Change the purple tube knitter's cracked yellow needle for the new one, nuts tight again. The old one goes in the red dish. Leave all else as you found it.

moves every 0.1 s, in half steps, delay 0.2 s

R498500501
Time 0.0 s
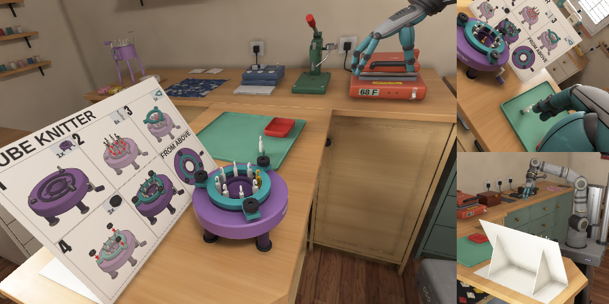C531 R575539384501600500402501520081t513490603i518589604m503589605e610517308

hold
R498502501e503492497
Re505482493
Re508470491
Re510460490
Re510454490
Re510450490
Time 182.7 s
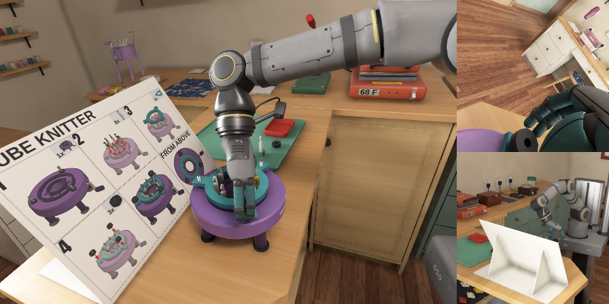C531 R500574332500600501485501401036t513515604i518564605m503563605e571517330

R501500502500642500500
R501498502500640500500
R501500502500636500500
R500500503501628502500
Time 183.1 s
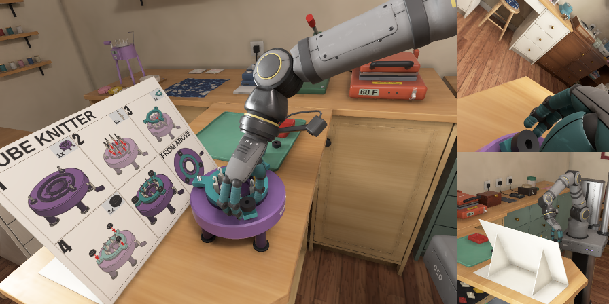C531 R500574332502600501420502439036t513515605i518564605m503563605e585506321

R497498500500610503500
R494496499501592504500
R496496498501580502500
R494496499501568502500
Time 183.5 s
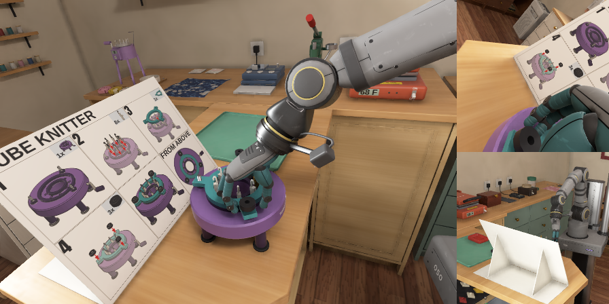C531 R500574332502600499400502505036t513515604i518564605m503563605e594501310

R496496501501548502500
hold
R498498501501510502500
hold
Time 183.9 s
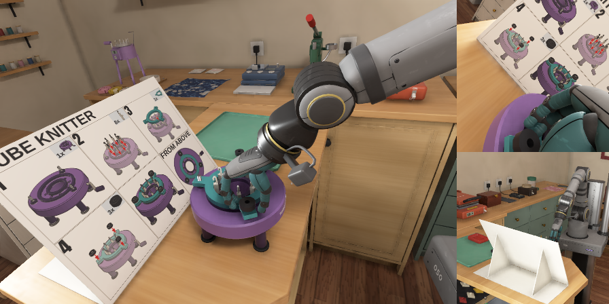C531 R499574332501600499408502539036t513515605i518564605m503563605e596500307

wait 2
Rt499502500i500499500m500499500
Rt499506500i500495500m500495500
hold
Rt500505500i500495500m500495500
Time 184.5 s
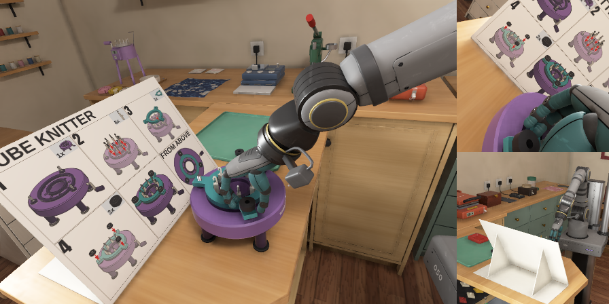C531 R499574332501600500409501541036t513515604i518564605m503563605e596500307

Rt500504500i500495500m500495500
Rt500499500i500495500m500495500
Rt500499500i500495500m500495500
Rt500502500i500499500m500499500
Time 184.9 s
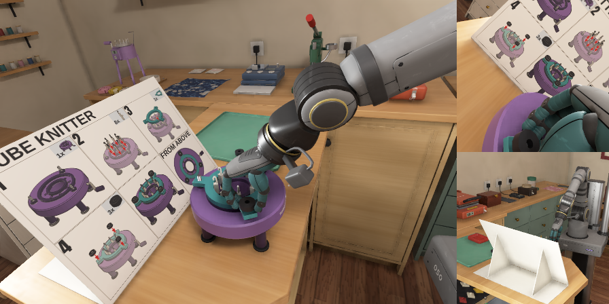C531 R499574332501600500409501541025t512520605i518558605m503557605e596500307

Rt501512498i499495499m500498499
Rt502519495i499491497m500496498
Rt502522493i499487495m500493497
R498500501500484500500t501516495i500490496m501494498
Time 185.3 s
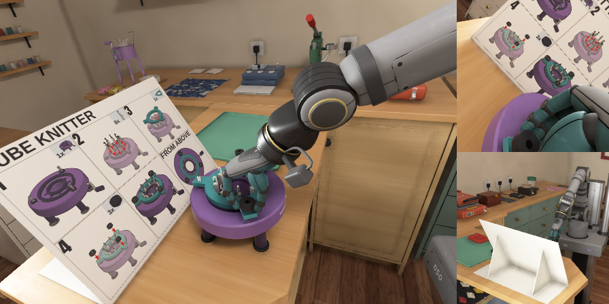C531 R499574332501600500409501541022t512521605i518555606m503556606e596500307

R498500501500460500500t501515496i500490497
R500500503500440500500m501494498
R500500503500430500500
R498500501500418500500t500516495i499490497m500493498
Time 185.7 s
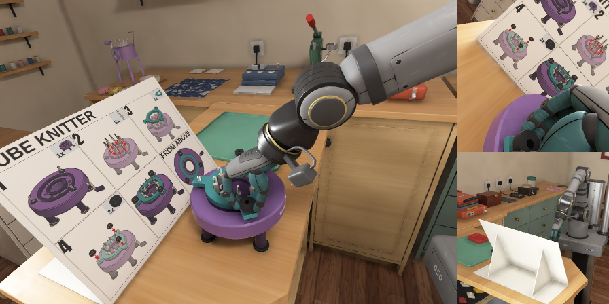C531 R499574332501600500406501534020t513523604i518554605m503556605e596500307

R498498501498404501500t500518494i499488496
R498498501498394501500t501520493i499487496m500492497
R498498501497388503500t501521493
R498498501497386503500
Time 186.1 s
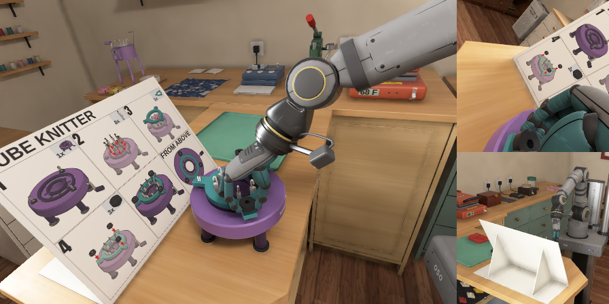C531 R500574332502600501400502491020t513523604i518554605m503555605e594501310

R498498501498384501500t500521493
R500500503498384501500
R498500504500384500500
R498500504500386500500
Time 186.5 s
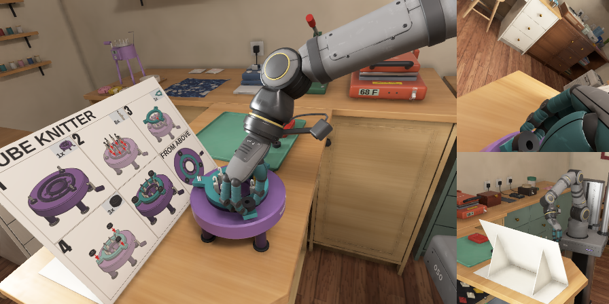C531 R500574332501600501425501434019t514522605i518553605m503554605e585505319

R498500504500388500500
R498500504499412498500
R500500503499446498500
hold
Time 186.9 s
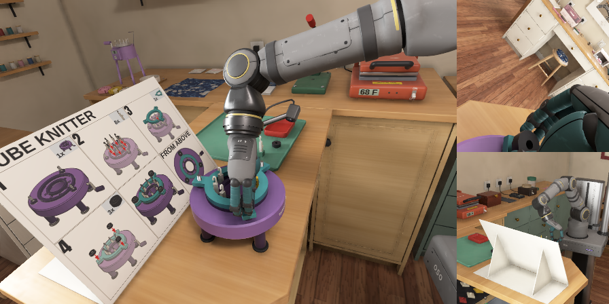C531 R500574332500600501479501402019t514522604i518553605m503554605e574514328

hold
Rt498521493
hold
Rt499514496i499492497m500495498
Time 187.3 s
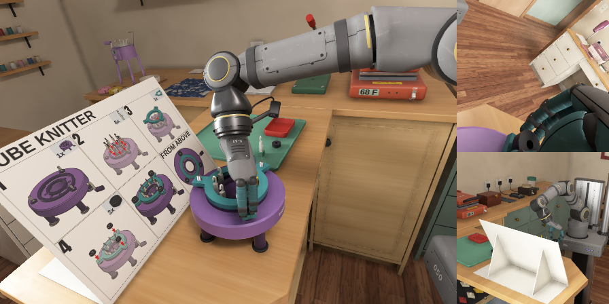C531 R500574333500600500502500400019t514523604i518553605m503555605e569519330

Rt500503500i500498500m500499500
Rt501499500i500501500m500501500
R498500501t501499500i500501500m500501500
Rt501498500i500502500m500502500
Rt500498500i500502500m500502500
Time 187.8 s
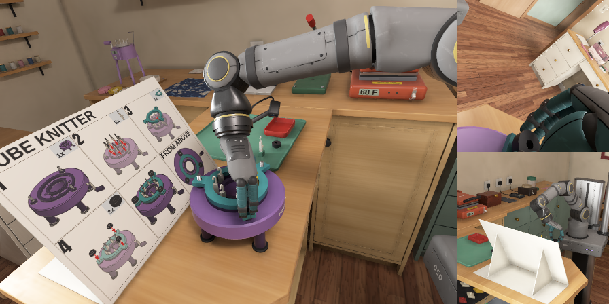C531 R500574333500600500503500400022t514521605i518555606m503556605e569519330

Rt500494500i500508500m500506500
Rt499495500m500506500
hold
Ri499502500
hold
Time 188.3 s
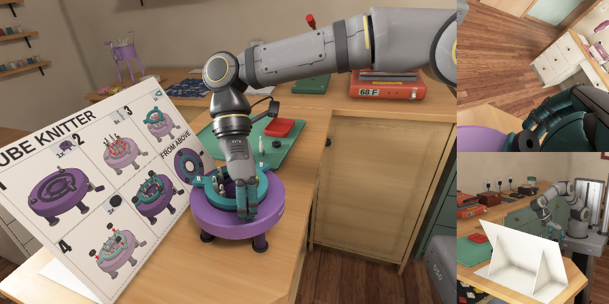C531 R500574333500600500502500400032t514516605i518561606m503561605e568519330

Rt499500500
hold
R497498500m501500500
R496498498500512500500
R496498498500552500500
R499498498500594500500
R500498500500624500500
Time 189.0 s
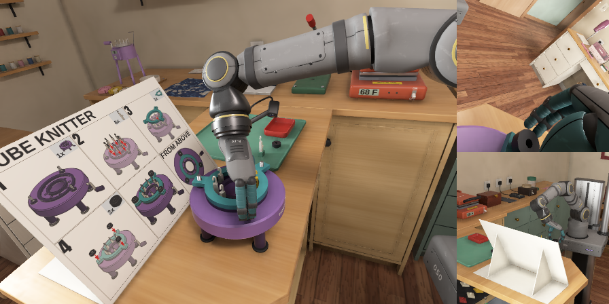C531 R500574333500600500501500400036t513515605i517563606m504563605e568519330

R501498502500638500500
R500500500500642500500
R500500503500642500500
R500500503501638502500
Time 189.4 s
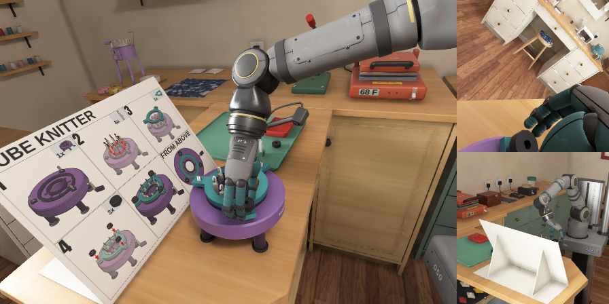C531 R499574332501600501446501416036t513515605i517563606m504563605e580509324

R500500503501630502500
R498498501501614502500
R497496500500596503500
R496496498501582504500
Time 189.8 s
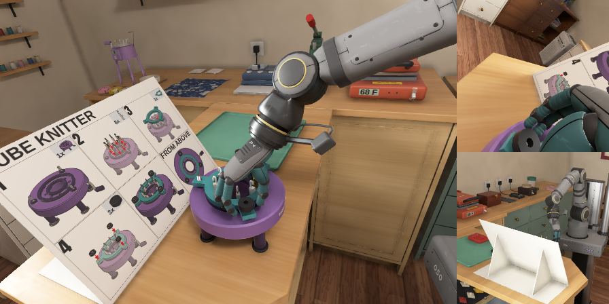C531 R499574332503600500402503479036t513515605i517563606m504563605e592502312

R496496501503572503500
R496498501501550502500
R496498501501528502500
R498498501
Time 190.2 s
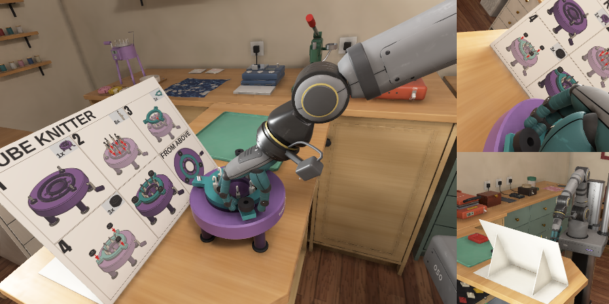C531 R499574332501600499404502529036t513515605i517563606m504563605e595501308

hold
R498498501500502500500
R498500501
hold
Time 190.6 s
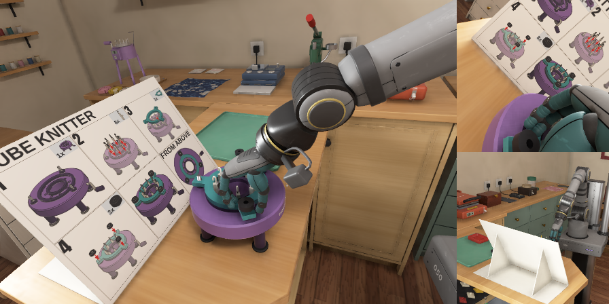C531 R498574332501600500409501541036t513515605i517563606m504563605e595500307

hold
hold
Rt500506500i500494500m500495500
hold
Rt500506500i500494500m500495500
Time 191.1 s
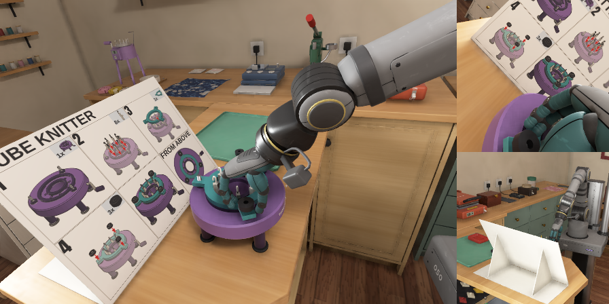C531 R498574332501600500409501541035t513515605i517563606m504563605e595501307

Rt500505500i500494500m500495500
Rt500501500i500494500m500495500
Ri500498500m500495500
R501500502500488500500t500506499i500496499m500499499
